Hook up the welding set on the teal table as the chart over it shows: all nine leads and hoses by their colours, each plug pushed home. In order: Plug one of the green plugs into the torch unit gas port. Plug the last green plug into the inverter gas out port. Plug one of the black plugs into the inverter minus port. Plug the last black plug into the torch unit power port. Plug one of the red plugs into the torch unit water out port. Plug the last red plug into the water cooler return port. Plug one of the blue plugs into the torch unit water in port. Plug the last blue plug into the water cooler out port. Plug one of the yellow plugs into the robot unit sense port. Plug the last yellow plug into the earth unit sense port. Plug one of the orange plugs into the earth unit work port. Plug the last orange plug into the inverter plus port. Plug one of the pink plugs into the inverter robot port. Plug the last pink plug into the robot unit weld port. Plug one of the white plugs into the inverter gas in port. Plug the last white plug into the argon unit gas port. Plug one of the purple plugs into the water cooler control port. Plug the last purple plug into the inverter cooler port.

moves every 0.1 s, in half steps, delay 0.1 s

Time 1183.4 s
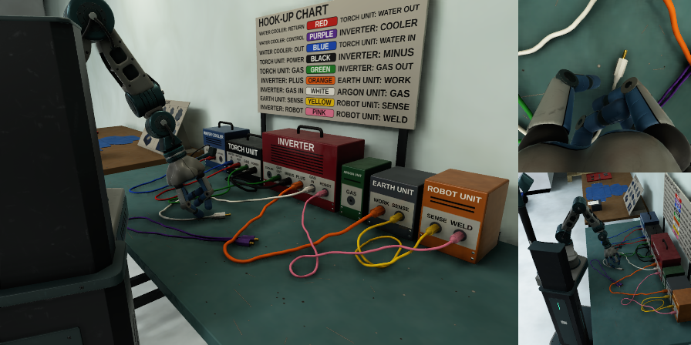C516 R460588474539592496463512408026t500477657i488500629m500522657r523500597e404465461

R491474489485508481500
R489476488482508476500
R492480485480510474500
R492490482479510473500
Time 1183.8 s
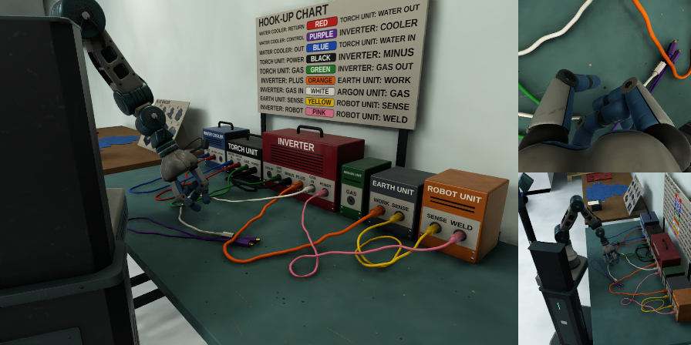C516 R459584472550586486460509409026t500477657i488500629m500522657r523500597e398465463

R492494482477510474500
R493494481477510474500
R497494479479508476500
R503498479485506481500
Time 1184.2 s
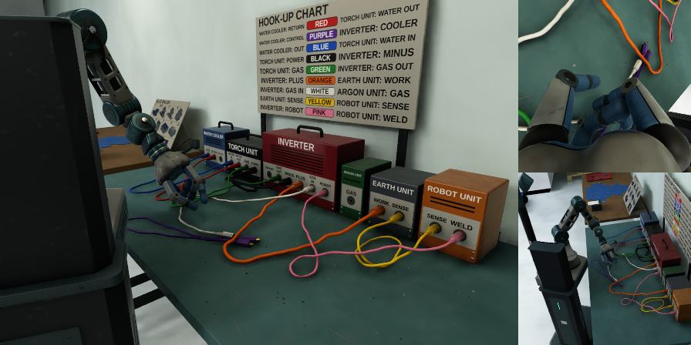C516 R458582467563572470454503411026t500477657i488500629m500522657r523500597e393471472

R507498480489504488500
hold
hold
R500500500
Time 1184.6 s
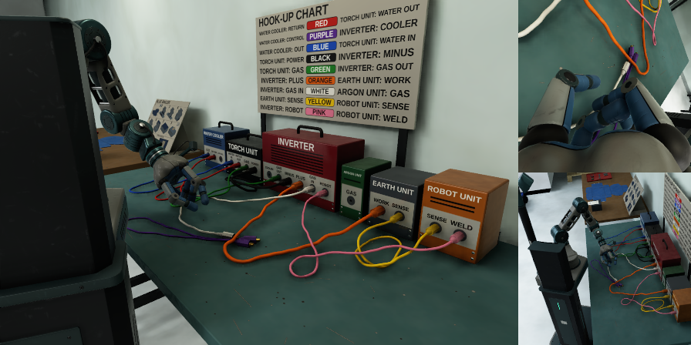C516 R459581464567565464452500412026t500477657i488500629m500522657r523500597e393476477

hold
hold
Rm500496500
hold
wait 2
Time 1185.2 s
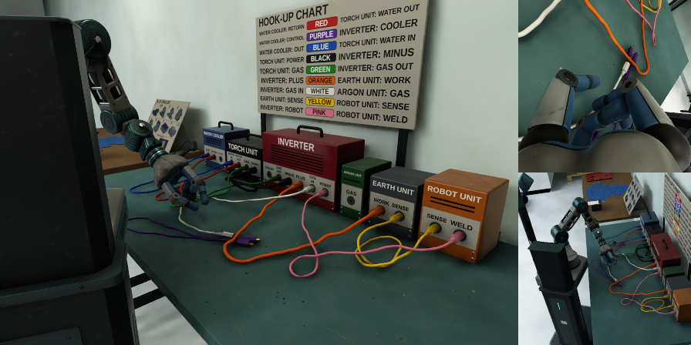C516 R459581464567565464452500412022t500478657i488500629m500518657r523500597e393476477

hold
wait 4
R513502485
R528504469
R539506457500498500500
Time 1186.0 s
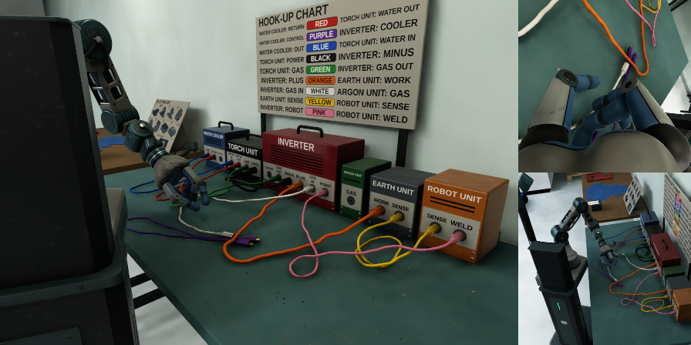C516 R461581461567565464452500412022t500477657i488500629m500518657r523500597e396476476

R540506455499496499500e537502477
R540506452499496499500
R540508452501496499500
R538512454500496500500
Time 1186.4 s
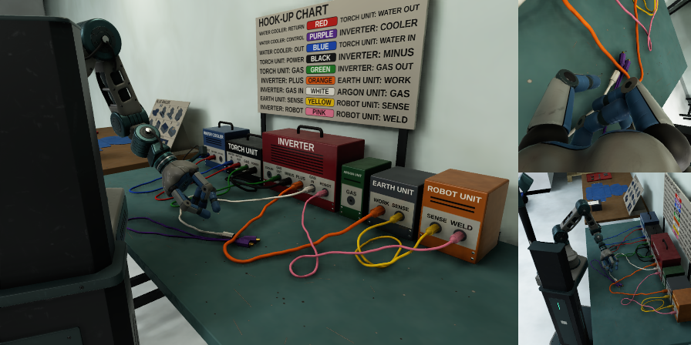C516 R469583452568565465454500411022t500478657i488500629m500518657r523500597e402477472

R539514457500494500500
R533514460
R529516464500496500500
R523520475
